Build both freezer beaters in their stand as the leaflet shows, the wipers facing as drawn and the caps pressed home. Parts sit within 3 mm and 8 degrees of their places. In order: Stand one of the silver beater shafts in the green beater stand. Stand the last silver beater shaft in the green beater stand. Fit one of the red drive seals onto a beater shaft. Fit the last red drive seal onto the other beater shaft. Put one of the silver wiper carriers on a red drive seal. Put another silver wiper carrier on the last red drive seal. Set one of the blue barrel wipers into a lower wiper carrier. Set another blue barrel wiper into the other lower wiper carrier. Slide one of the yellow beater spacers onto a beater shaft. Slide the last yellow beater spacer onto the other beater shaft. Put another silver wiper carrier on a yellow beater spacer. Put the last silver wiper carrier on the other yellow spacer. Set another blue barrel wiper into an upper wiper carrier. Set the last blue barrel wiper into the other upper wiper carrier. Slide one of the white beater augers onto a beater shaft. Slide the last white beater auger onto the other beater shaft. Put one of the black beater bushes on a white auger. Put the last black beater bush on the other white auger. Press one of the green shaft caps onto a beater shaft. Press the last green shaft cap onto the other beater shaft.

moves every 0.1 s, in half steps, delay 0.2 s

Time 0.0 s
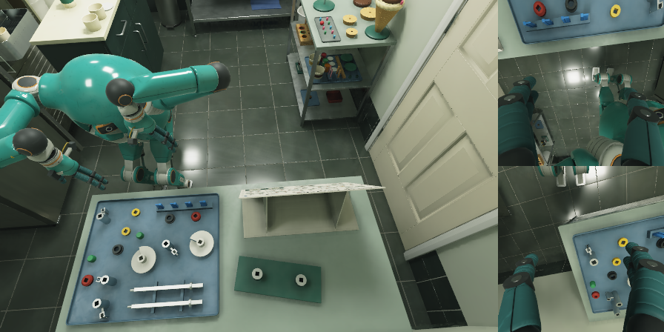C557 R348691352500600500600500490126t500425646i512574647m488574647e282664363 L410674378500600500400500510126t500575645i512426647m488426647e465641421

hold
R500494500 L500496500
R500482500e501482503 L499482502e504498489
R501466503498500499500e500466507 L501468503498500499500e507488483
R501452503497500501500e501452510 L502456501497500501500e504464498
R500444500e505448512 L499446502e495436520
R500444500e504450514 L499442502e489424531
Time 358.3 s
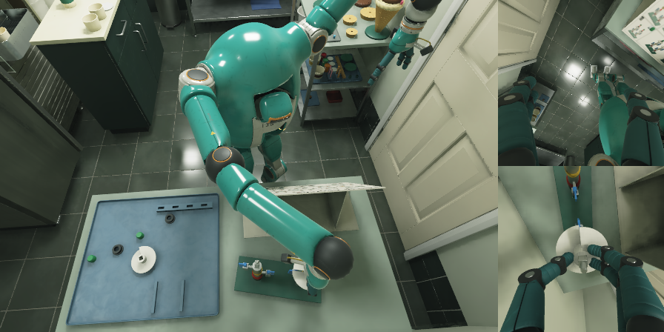C557 R532677279502600505516494599022t500480645i512518646m488520647e479628329 L605643427500600500417500444126t500575645i512426647m488426647e600587501

Ri500507500m500505500
Ri500502500
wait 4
Ri500500501
hold
hold
R500486500
R500468500
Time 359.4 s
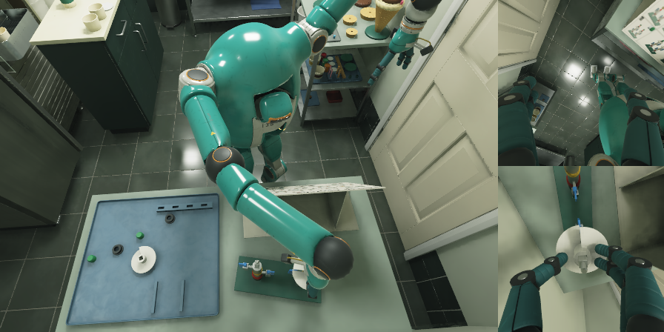C557 R532677279502600505516494599040t500471645i512529647m488528647e479628329 L605643427500600500417500444126t500575645i512426647m488426647e600587501

R497448503497500501500
R492440506495502503500
R471444512493506502500
R449460518493510502500
R426480521496512501500
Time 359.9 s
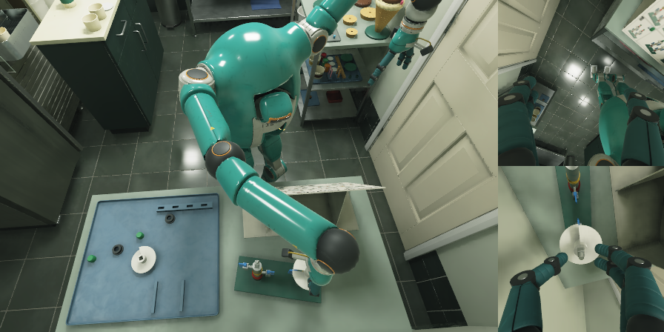C557 R530665280501600503517497599040t500471645i512528647m488528647e475621329 L605643427500600500417500444126t500575645i512426647m488426647e600587501

R416494526500514500500e389494487
R416500528502516501500
R418500527502516501500
R415502524502516501500
R414496521502518501500
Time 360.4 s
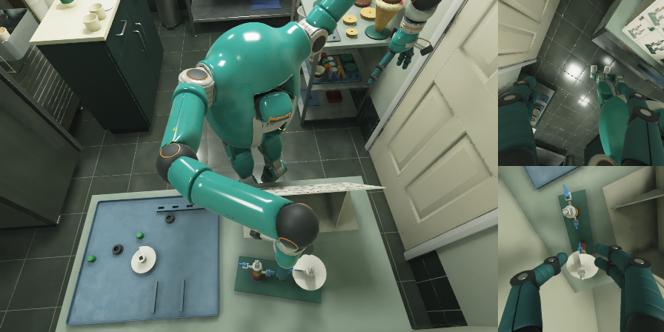C557 R510661287500600499530501596040t500471645i512528647m488528647e446620326 L605643427500600500417500444126t500575645i512426647m488426647e600587501

R416496520502518501500
R417502518502516501500
R416514514500516500500e422494528
R416526507500516500500 Le502504501
R417532504502516501500
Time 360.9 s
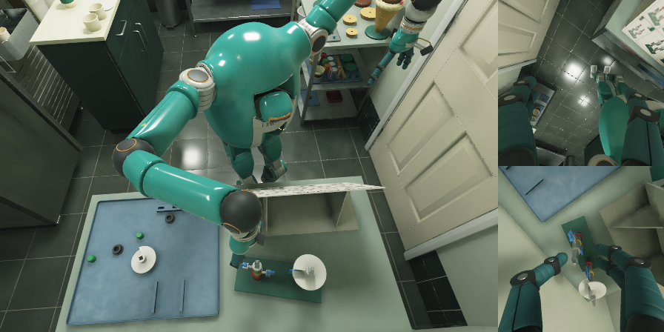C557 R486661292500600500545500589040t500471645i512528647m488528647e422619332 L605643427500600500417500444126t500575645i512426647m488426647e600586501

R420536502502516501500
R422526503500516500500
R420534507500518500500
R419536506500518500500
R417534506500516500500
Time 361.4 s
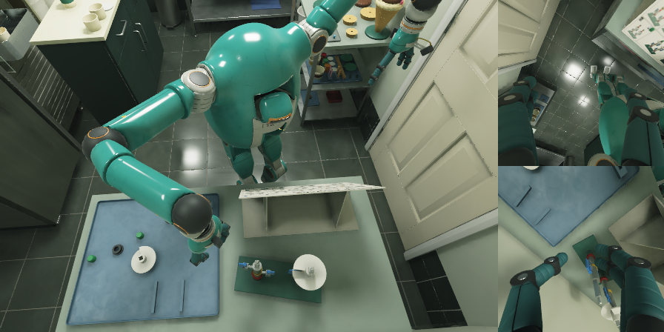C557 R464670293500600500558500581040t500471645i512528647m488528647e405619341 L605643427500600500417500444126t500575645i512426647m488426647e600587501

R417532504500516500500
R417532504500518500500
R419534504502518501500
R419534506502516501500
R417534506500516500500
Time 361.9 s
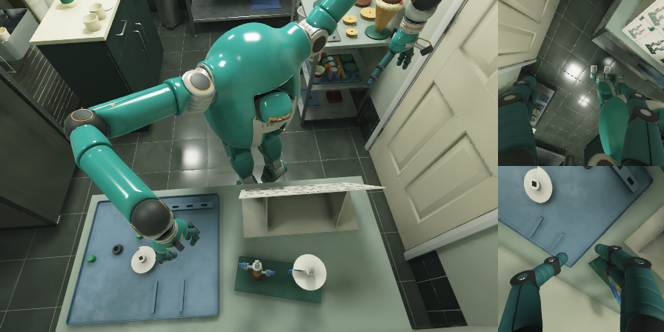C557 R441679295500600500571500570040t500471645i512528647m488528647e393617353 L605643427500600500417500444126t500575645i512426647m488426647e600587501

R415532505498516499500
R417534506500516500500
R419536504500516500500
R427546500500516500500
R432556496499514502500
